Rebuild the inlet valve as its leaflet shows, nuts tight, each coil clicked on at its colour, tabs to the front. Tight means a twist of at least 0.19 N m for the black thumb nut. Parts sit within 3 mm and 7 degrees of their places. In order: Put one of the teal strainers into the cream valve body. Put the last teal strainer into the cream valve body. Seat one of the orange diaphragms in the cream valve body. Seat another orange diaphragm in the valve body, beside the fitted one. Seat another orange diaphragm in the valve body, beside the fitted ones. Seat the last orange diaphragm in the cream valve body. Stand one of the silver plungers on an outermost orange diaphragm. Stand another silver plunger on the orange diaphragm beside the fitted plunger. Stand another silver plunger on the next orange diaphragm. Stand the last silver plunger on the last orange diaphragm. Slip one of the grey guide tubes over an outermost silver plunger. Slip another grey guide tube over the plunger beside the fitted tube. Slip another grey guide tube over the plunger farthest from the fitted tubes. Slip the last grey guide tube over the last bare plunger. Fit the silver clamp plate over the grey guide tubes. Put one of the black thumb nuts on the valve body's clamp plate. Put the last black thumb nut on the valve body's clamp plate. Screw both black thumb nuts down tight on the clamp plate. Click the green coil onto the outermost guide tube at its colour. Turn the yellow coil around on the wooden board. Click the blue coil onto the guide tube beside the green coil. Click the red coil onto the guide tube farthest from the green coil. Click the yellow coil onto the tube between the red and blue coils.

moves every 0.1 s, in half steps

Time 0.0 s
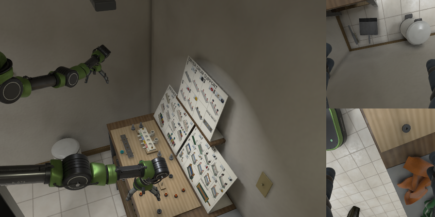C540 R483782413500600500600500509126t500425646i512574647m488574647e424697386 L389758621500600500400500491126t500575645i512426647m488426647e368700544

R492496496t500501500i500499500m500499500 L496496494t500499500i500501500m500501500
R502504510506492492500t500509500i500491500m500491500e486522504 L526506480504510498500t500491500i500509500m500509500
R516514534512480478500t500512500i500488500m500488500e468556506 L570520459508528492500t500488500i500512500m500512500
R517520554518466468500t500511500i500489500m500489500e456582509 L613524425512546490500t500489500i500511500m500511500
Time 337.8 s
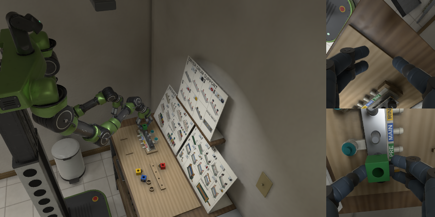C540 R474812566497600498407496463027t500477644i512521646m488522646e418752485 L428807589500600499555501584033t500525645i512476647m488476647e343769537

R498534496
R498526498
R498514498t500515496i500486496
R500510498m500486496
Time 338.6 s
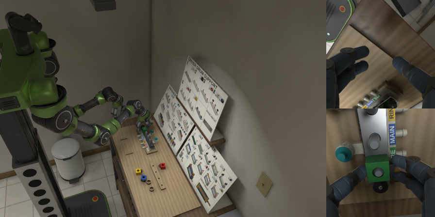C540 R474818566497600498407497463031t500476644i512523646m488523646e418752485 L428806589500600499555501584033t500525645i512476647m488476647e343769537

Rt500515496
R498506498
R498500498
R498496498
R498492498
R498490498
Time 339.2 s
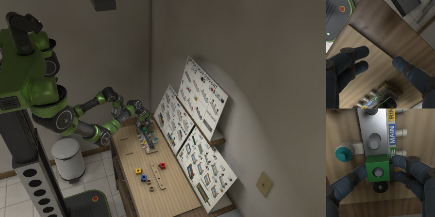C540 R474817566497600498407496463031t500475645i512523647m488523646e418752485 L428807589500600499555501584033t500525645i512476647m488476647e343769537

Ri500486495
R498490498m500487496
Rt500514495i500487495
Rt500514496i500487496
hold
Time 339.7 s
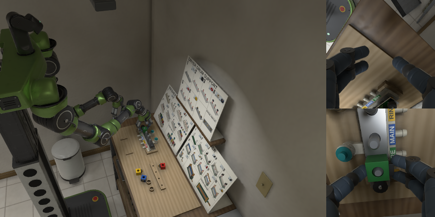C540 R474817566497600498407497463031t500475645i512523647m488523646e418753485 L428806589500600499555501584033t500525645i512476647m488476647e343769537

R498494498
R498498498
R498502498t500511497i500491497m500491498
Rt500504499i500497499m500497499
R500500498t500499500i500501500m500501500
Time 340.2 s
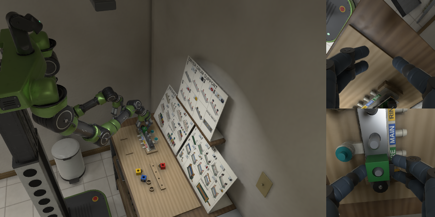C540 R474817566497600498407497462032t500475645i512523647m488523647e418752485 L428806589500600499555501584033t500525645i512476647m488476647e343769537

Rt500498500i500502500m500502500
Rt500496500i500503500m500503500
Rt500495500i500504500m500504500
Rt500490500i500513500m500512500
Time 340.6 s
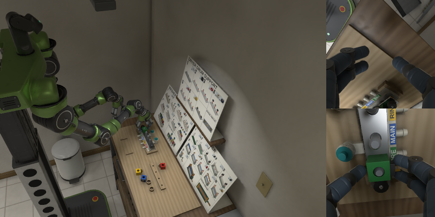C540 R475817566497600498407497462040t500470645i512527647m488527646e418752485 L428807589500600499555501584033t500525645i512476647m488476647e343769537

Ri500514500m500514500
Ri500514499m500513499
Ri500505500m500505500
Ri500499500m500499500
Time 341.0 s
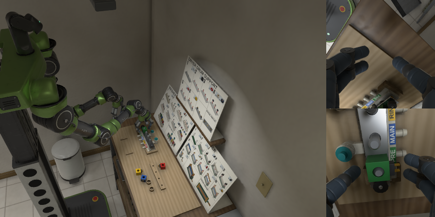C540 R474817566497600498407496463060t500463645i512540646m488539646e418752485 L428806589500600499555501584033t500525645i512476647m488476647e343769537

R496498496i500496500
R492496494
R492486494
R494474494m500499500
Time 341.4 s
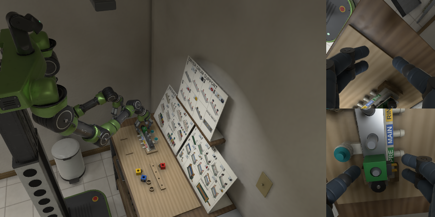C540 R474816565497600498407496463057t500463645i512537646m488537646e417753484 L428807589500600499555501584033t500525645i512476647m488476647e343769537

R498454496
R500444494
R500450476
R499468452500502500500t500497500i500502500m500502500
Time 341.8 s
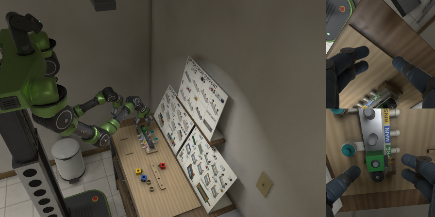C540 R474808563497600498407497463057t500463645i512537646m488537647e417754483 L428807589500600499555501584033t500525645i512476647m488476647e343769537

R499490420500506500500
R499502396500508500500
R497508380500508500500
R495510374500508500500i500501500
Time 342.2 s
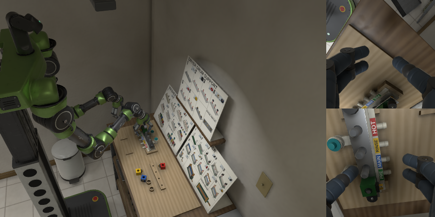C540 R474808546497600498406497467061t500460645i512538646m488539646e413761471 L428806589500600499555501584033t500525645i512476647m488476647e343769537

R493512372500510500500
R492514370500510500500
R494514370500510498500
R493516372500508498500
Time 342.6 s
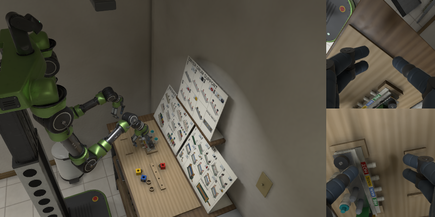C540 R473811523498600499404498472062t500460645i512539646m488539646e404767454 L428806589500600499555501584033t500525645i512476647m488476647e343769537

R493518374500508500500
R491520374500508500500
R493520376500510500500
R493522378498508500500
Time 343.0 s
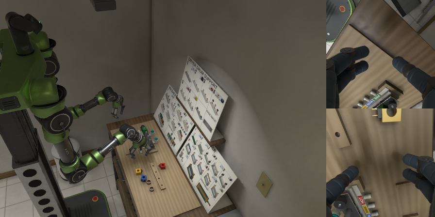C540 R472814503498600500403498477062t500460645i512539646m488539646e394769440 L428806589500600499555501584033t500525645i512476647m488476647e343769537

R493528390500508498500
R493536406498506498500
R497538436
R498534466498502500500
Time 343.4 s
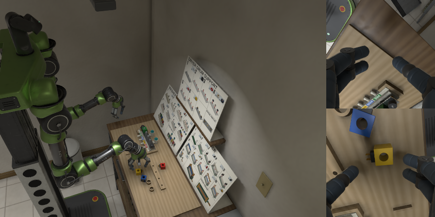C540 R471820486498600500402498481062t500460645i512539646m488539646e385769433 L428806589500600499555501584033t500525645i512476647m488476647e343769537

R500522488
hold
hold
hold
hold
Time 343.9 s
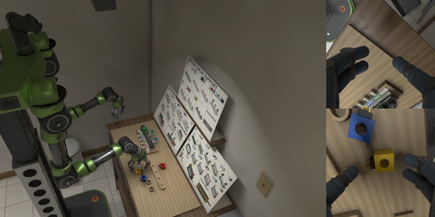C540 R472822485498600499402498481062t500460645i512539646m488539646e384769433 L428806589500600499555501584033t500525645i512476647m488476647e343769537

hold
hold
R498500500
R498500502
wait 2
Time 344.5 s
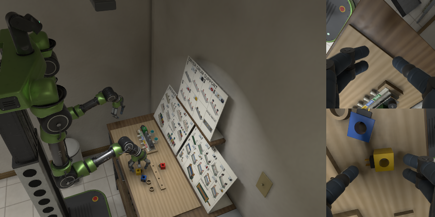C540 R471822485498600499402498481062t500460645i512539646m488539646e385769433 L428806589500600499555501584033t500525645i512476647m488476647e343769537

hold
R500504498
R500512496502500500500
R500520496
R498526496
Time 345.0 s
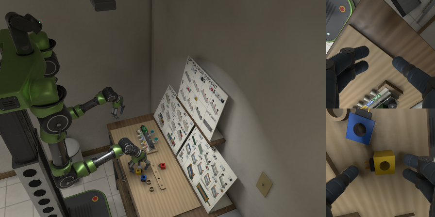C540 R472825485498600500402498481062t500460645i512539646m488539646e384769433 L428806589500600499555501584033t500525645i512476647m488476647e343769537

R500524498
R500520498500500498500t500504500i500496500m500496500
Rt500512500i500488500m500488500
Rt500512500m500488500
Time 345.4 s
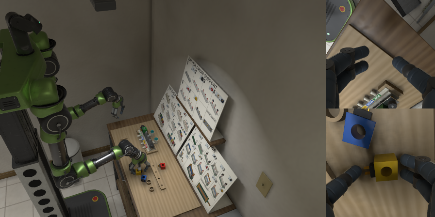C540 R472828485499600500402499481048t500467645i512532646m488532647e384769433 L428806589500600499555501584033t500525645i512476647m488476647e343769537

Rt500507499i500495499m500495499
R498498498t500502500i500498500m500498500
Rt500507499i500495499m500494499
Rt500516496i500487498m500487497
Rt500524492i500481495m500481495
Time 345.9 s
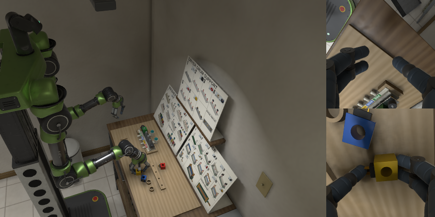C540 R472828485499600500402499481039t500472645i512528646m488528646e384769433 L428806589500600499555501584033t500525645i512476647m488476647e343769537

Rt500521492i500483495m500482495
R500488500500504500500t500518494i500485496m500484496
R500480500500510500500t500515495i500486496m500485496
R502476504500526500500t500514496i500487497m500486497
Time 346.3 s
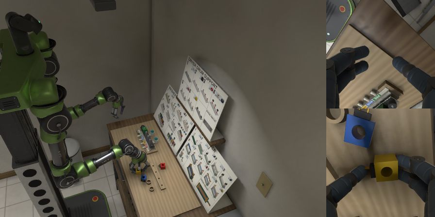C540 R472826485499600500401499485038t500473644i512528646m488528646e384769433 L428806589500600499555501584033t500525645i512476647m488476647e343769537

R504480508500544500500t500513496i500488497m500487497
R506488512500564500500
R508492514500576500500m500488497
R510494518500584500500
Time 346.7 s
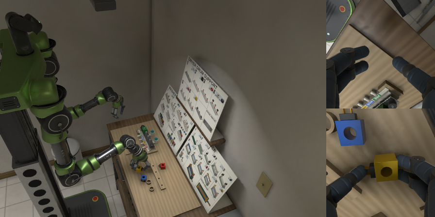C540 R473824487499600501403498523039t500472644i512528646m488528646e389769435 L428806589500600499555501584033t500525645i512476647m488476647e343769537

R510494520500586500500
R508494520500586500500
R508494518498584500500
R508496516498584500500
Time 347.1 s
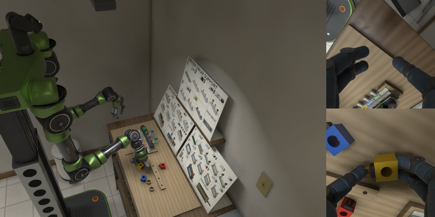C540 R475824491499600501428499569039t500472644i512528646m488528646e397769443 L428806589500600499555501584033t500525645i512476647m488476647e343769537

R510498516498584500500
R508508516500576500500
R506516512500562500500
R504524506500540500500
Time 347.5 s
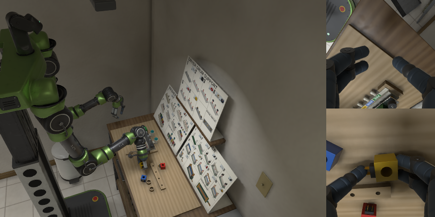C540 R477826493500600501464499593039t500472644i512528646m488528646e405767450 L428806589500600499555501584033t500525645i512476647m488476647e343769537

R502524502500520500500
R500518500500508502500
hold
hold
